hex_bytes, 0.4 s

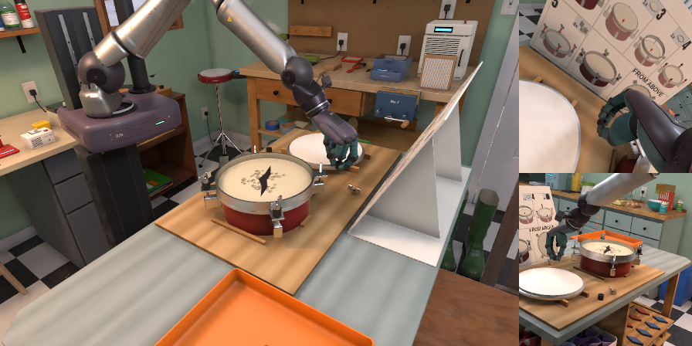R 177 404 733, 0 100 0, 81 0 -59, 10, tips 15 33 124, 23 58 125, 6 58 125, -10 43 56, -22 42 51. Base. Camera 469, -2 50 87, 100 5 0

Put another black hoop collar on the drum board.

8037FD950800800800FFF800800800800800800800800800800800800800800800800800800
